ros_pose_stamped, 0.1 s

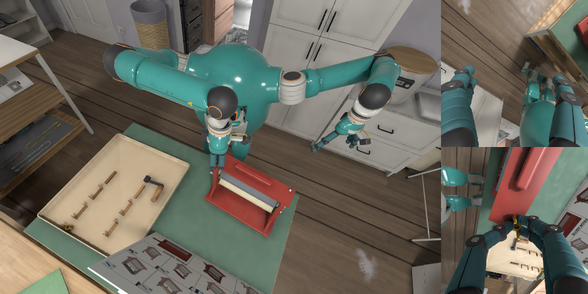R 436 25 235, 0 0 -100, 99 16 0, 4, tips 0 -10 144, 12 10 145, -12 13 146. L 240 420 182, 0 0 -100, 42 -91 0, 126, tips 0 75 145, 12 -74 147, -12 -74 147. Base. Camera 777 82 782, -58 -9 -81, -21 98 5
right_pose: {position: {x: 0.4362, y: 0.0251, z: 0.2354}, orientation: {x: -0.649, y: -0.761, z: 0.002, w: 0.000}}
right_gripper: {position: 0.0043}
right_thumb: {thumb_x: 0.0000, thumb_y: -0.0101, thumb_z: 0.1444}
right_index: {index_x: 0.0115, index_y: 0.0099, index_z: 0.1453}
right_middle: {middle_x: -0.0115, middle_y: 0.0128, middle_z: 0.1457}
left_pose: {position: {x: 0.2401, y: 0.4204, z: 0.1817}, orientation: {x: 0.976, y: 0.217, z: 0.000, w: 0.001}}
left_gripper: {position: 0.1261}
left_thumb: {thumb_x: 0.0000, thumb_y: 0.0751, thumb_z: 0.1454}
left_index: {index_x: 0.0115, index_y: -0.0741, index_z: 0.1465}
left_middle: {middle_x: -0.0115, middle_y: -0.0741, middle_z: 0.1465}
base: {forward: 0.0000, left: 0.0000, turn_left: 0.000}

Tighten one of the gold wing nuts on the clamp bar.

right_pose: {position: {x: 0.4369, y: 0.0244, z: 0.2364}, orientation: {x: -0.743, y: -0.669, z: 0.002, w: 0.001}}
right_gripper: {position: 0.0000}
right_thumb: {thumb_x: 0.0000, thumb_y: 0.0179, thumb_z: 0.1275}
right_index: {index_x: 0.0115, index_y: -0.0081, index_z: 0.1364}
right_middle: {middle_x: -0.0115, middle_y: -0.0112, middle_z: 0.1337}
left_pose: {position: {x: 0.2400, y: 0.4201, z: 0.1820}, orientation: {x: 0.976, y: 0.217, z: 0.000, w: 0.001}}
